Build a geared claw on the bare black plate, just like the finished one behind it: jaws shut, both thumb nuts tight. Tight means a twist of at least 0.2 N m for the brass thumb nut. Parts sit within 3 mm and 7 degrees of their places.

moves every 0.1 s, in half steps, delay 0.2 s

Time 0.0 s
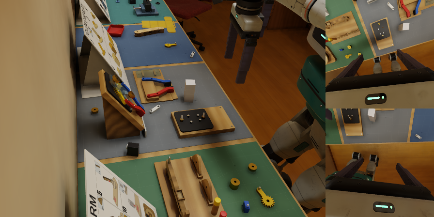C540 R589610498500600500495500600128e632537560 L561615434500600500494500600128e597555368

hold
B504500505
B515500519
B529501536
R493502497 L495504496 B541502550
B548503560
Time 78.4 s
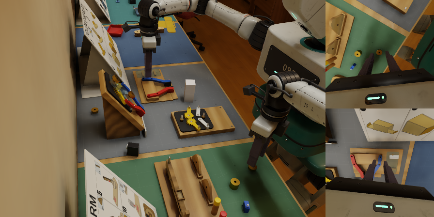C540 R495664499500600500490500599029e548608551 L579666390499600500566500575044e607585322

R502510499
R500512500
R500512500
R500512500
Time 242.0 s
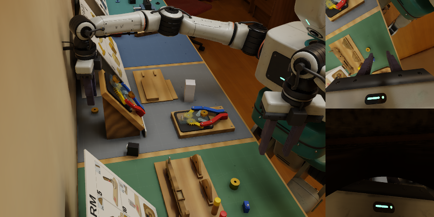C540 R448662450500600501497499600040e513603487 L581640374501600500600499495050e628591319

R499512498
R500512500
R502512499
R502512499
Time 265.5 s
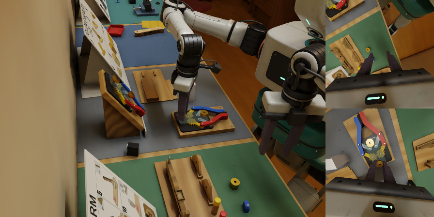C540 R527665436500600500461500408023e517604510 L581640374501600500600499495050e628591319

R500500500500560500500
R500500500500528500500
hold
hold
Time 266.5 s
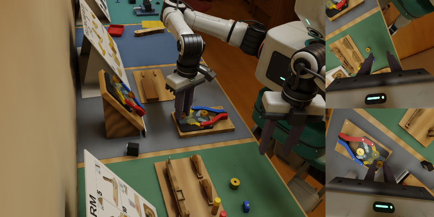C540 R527665436500600500421500438035e517604510 L581640374501600500600499495050e628591319

hold
R500500500500474500500
R500500500500426500500
R500500500500392500500
R500500500500382500500
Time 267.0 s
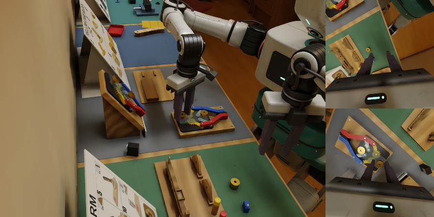C540 R527665436500600500432500427037e517604510 L581640374501600500600499495050e628591319

R500500500500382500500
R500500500500382500500
R500500500500382500500
R500500500500382500500
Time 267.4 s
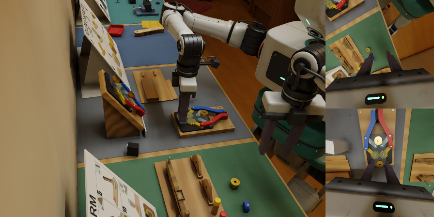C540 R527665436500600500513500401037e516607510 L581640374501600500600499495050e628591319

R500500500500382500500
R500500500500382500500
R500500500500380500500
R498500501500380500500
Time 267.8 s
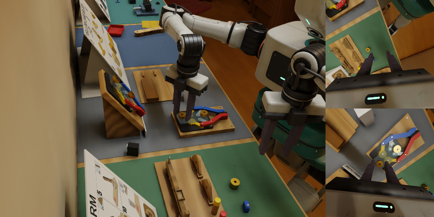C540 R527665437500600500586500449037e516609510 L581640374501600500600499495050e628591319

R500500500500382500500
R500500500500382500500
R500500500500408500500
R500502500500456500500
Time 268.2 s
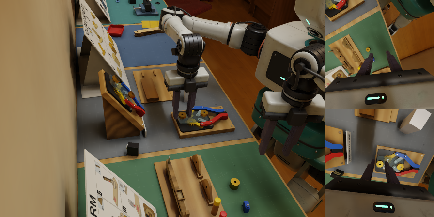C540 R526665436500600500594500535037e516611509 L581640374501600500600499495050e628591319

hold
hold
hold
hold
R500498500500500500496
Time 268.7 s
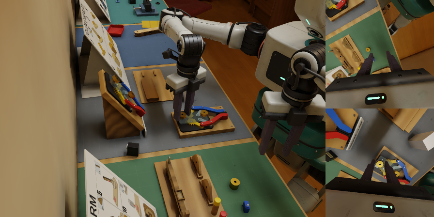C540 R526665436500600500578500562037e516612509 L581640374501600500600499495050e628591319

hold
hold
hold
R500500500500500500496
hold
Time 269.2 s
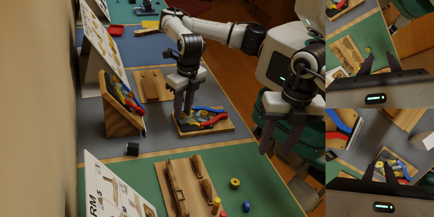C540 R526665436500600500578500562033e516612509 L581640374501600500600499495050e628591319

R500500500500500500496
hold
R500500500500500500496
hold
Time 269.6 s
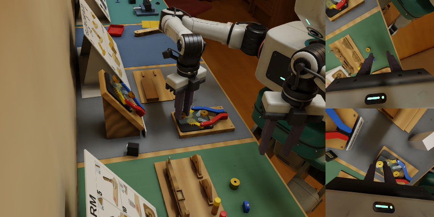C540 R526665436500600500578500562025e516612509 L581640374501600500600499495050e628591319

R500500500500500500496
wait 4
R500500500500518500500
R500502500500550500500
R500502500500572500500
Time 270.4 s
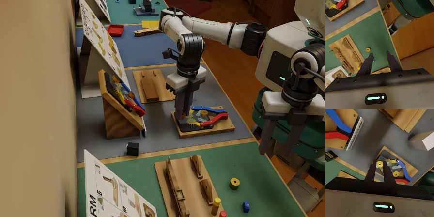C540 R526665436500600500579500561023e516612509 L581640374501600500600499495050e628591319

R500500500500578500500
R500500500500578500500
R500500500500578500500
R500500500500578500500
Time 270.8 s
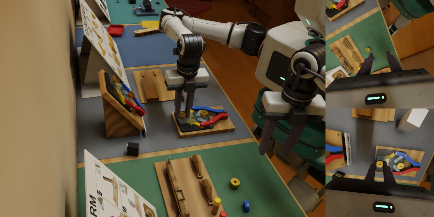C540 R527665436500600500599500512023e516612509 L581640374501600500600499495050e628591319

R500500500500580500500
R500500500500580500500
R500500500500578500500
R500500500500578500500
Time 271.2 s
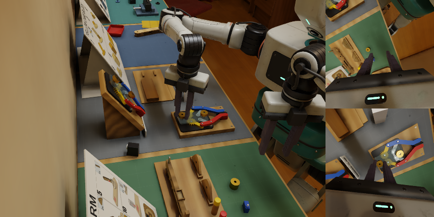C540 R527665437500600500589500454023e516612509 L581640374501600500600499495050e628591319

R500500500500578500500
R500500500500578500500
R500500500500580500500
R500500500500580500500
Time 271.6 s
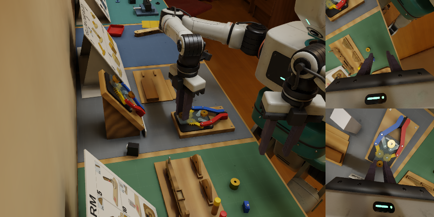C540 R527665437500600500548500412023e516612509 L581640374501600500600499495050e628591319

R500500500500578500500
R500500500500578500500
R500500500500578500500
R500500500500578500500
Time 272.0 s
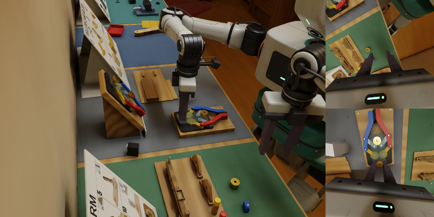C540 R527665436500600500490500400023e516611509 L581640374501600500600499495050e628591319

R500500500500580500500
R500500500500580500500
R500500500500560500500
R500500500500528500500
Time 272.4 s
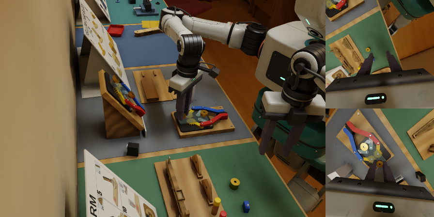C540 R527665436500600500435500424023e516611509 L581640374501600500600499495050e628591319

hold
hold
R500500500500500500515
R500500500500500500514
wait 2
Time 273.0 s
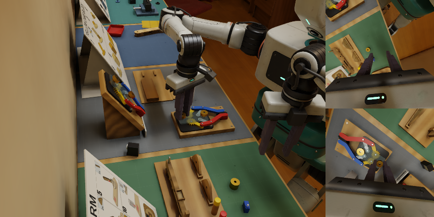C540 R527665436500600500421500438023e516611509 L581640374501600500600499495050e628591319

hold
hold
hold
R500500500500474500500
R500500500500426500500
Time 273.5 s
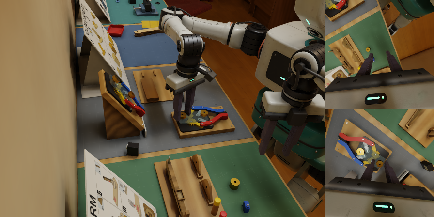C540 R527665436500600500422500438037e516611509 L581640374501600500600499495050e628591319

R500500500500392500500
R500500500500382500500
R500500500500382500500
R498500501500382500500
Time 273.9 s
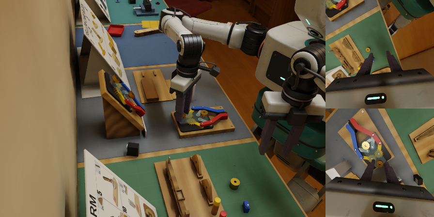C540 R527665436500600500459500409037e516612509 L581640374501600500600499495050e628591319

R498500501500382500500
R500500500500382500500
R500500500500382500500
R500500500500382500500
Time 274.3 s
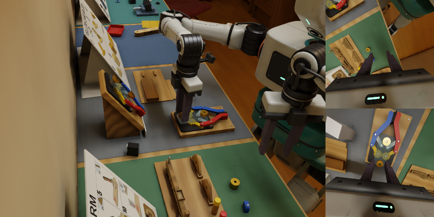C540 R527665437500600500546500411037e515614508 L581640374501600500600499495050e628591319

R500500500500382500500
R500500500500382500500
R500500500500380500500
R500500500500380500500
